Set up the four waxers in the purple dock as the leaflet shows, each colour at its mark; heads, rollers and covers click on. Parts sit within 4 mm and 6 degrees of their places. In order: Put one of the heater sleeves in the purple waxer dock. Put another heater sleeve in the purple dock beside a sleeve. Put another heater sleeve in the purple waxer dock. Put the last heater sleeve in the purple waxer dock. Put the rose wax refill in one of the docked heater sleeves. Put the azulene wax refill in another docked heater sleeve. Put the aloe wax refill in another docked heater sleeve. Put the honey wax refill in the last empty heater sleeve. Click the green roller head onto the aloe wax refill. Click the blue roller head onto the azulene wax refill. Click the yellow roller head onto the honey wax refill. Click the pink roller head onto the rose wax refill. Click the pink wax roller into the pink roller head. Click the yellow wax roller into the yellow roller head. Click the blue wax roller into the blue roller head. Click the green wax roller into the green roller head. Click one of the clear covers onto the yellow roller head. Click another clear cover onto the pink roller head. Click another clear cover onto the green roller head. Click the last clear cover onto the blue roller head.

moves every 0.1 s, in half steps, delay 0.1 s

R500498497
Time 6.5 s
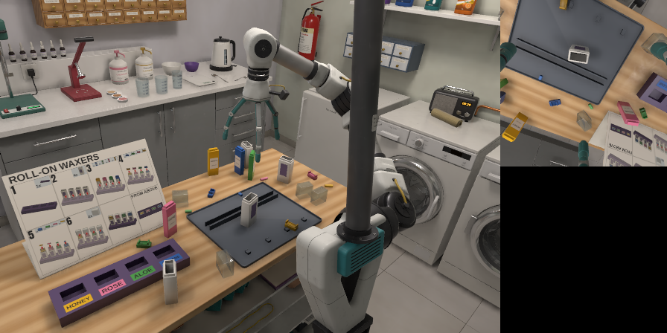C529 R511621502500600500421500438175t500404700i583548700m417548700e585589526

hold
R500500497
Re503500503
Re506496503
Re507492502
R499500496e510490502
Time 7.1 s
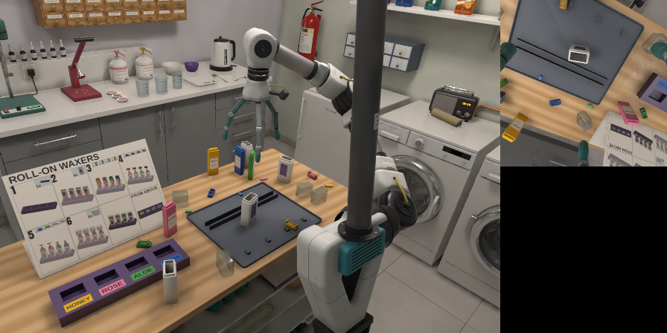C529 R511621502500600500421500438175t500404700i583548700m417548700e586589526

Re510488502
Re510486502
Re513486502
Re513484502
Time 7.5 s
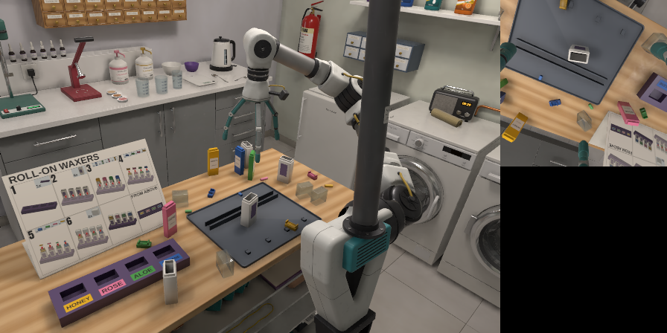C529 R511621501500600500421500438175t500404700i583548700m417548700e587586526

Re513480502
Re514476500
Re514478503
Re514478503
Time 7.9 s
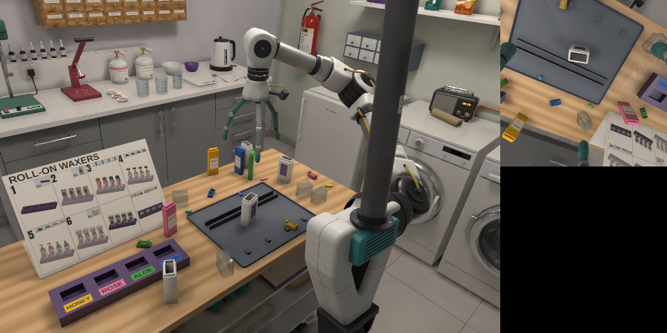C529 R511621501500600500421500438175t500404700i583548700m417548700e589581526

R499500499e514474503
R500500497e516472502
Re514474503
Re513474502
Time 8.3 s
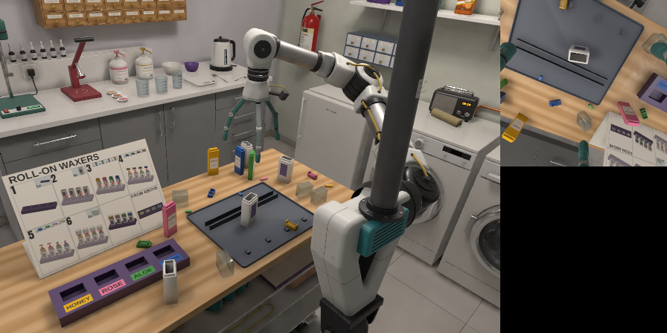C529 R511621501500600500421500438175t500404700i583548700m417548700e591576526

Re511476503
Re511476503
Re510476505
Re510474505
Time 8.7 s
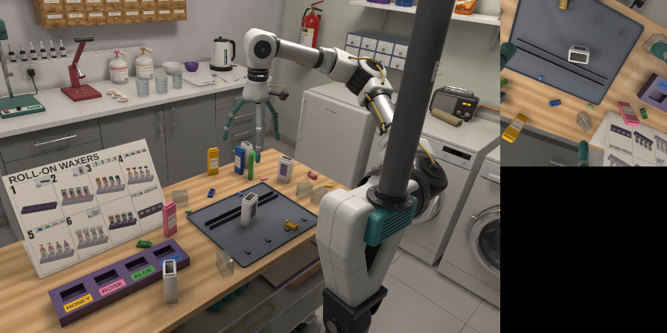C529 R511621502500600500421500438175t500404700i583548700m417548700e593571526

Re510472505
R500498497e510472505
Re510472505
Re508474506
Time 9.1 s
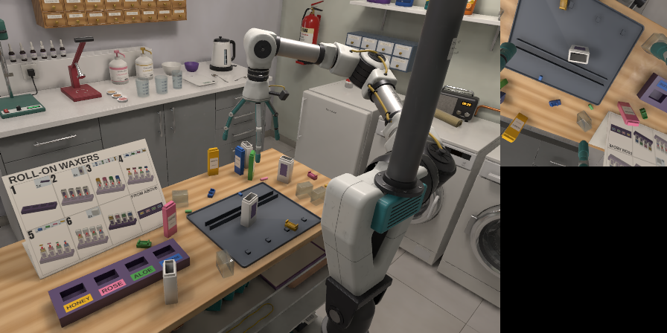C529 R511621502500600500421500438175t500404700i583548700m417548700e594566526

Re507474504
R499496496e507476504
Re506480503
Re504484504
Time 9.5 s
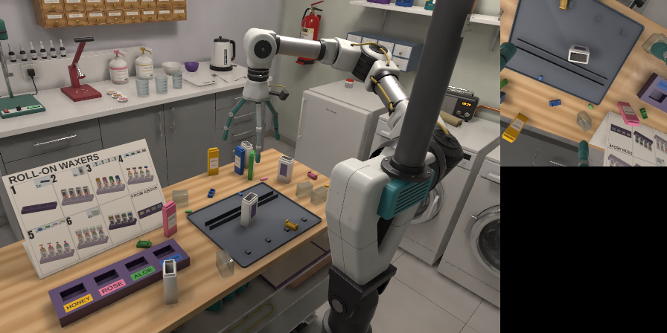C529 R511621502500600500421500438175t500404700i583548700m417548700e595560527

Re504486504
Re506488503
Re506490503
hold
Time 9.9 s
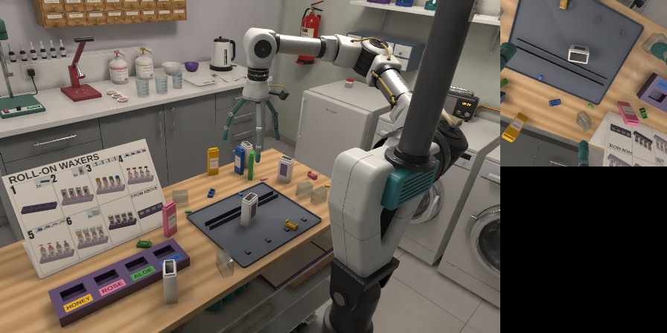C529 R511621501500600500421500438175t500404700i583548700m417548700e595557527

Re506496503
hold
hold
hold
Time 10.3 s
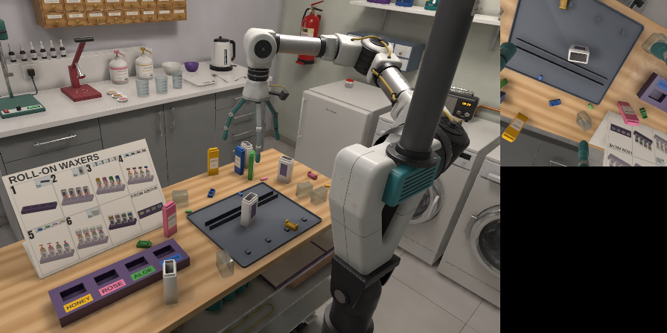C529 R511621502500600500421500438175t500404700i583548700m417548700e595556527

hold
R501496499
R503496500 B499500503
R507496504500502500500 B498500506
R508496509500504500500 B497500508
R512496513500506500500 B497500510
